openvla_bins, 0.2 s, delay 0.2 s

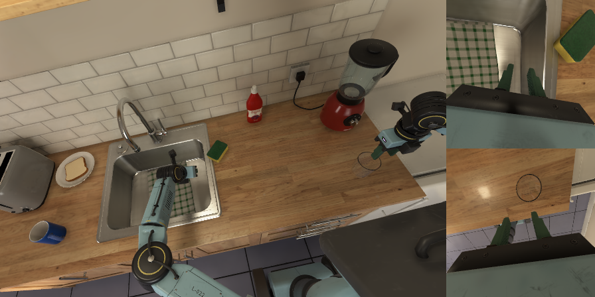R 519 16 671, 13 51 85, 98 -22 -1, 44. L -144 104 948, 24 4 97, 96 -13 -23, 30. Camera 1773, -13 -52 -85

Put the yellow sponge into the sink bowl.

128 128 128 128 128 128 102 134 119 122 126 129 140 178
